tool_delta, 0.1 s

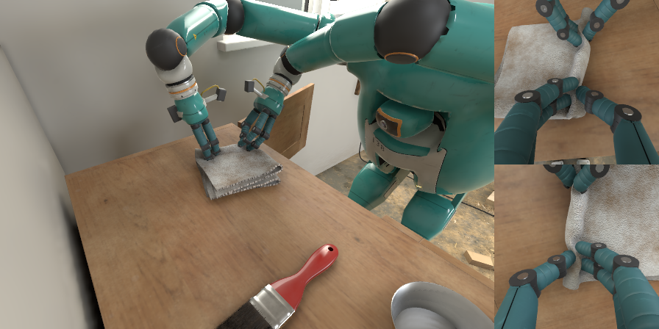R -91 330 529, 25 97 4, 45 -8 -89, 0, tips 0 -9 145, 12 7 147, -12 10 146. L -6 330 568, -52 74 -43, -45 20 87, 0, tips 0 7 145, 12 -6 147, -12 -13 146. Camera 1163, 0 57 82, 100 0 0

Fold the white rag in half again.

R499500500500500500499t500503496i500500496m500499497 L500500500500500500500t500499496i500500496m500501498
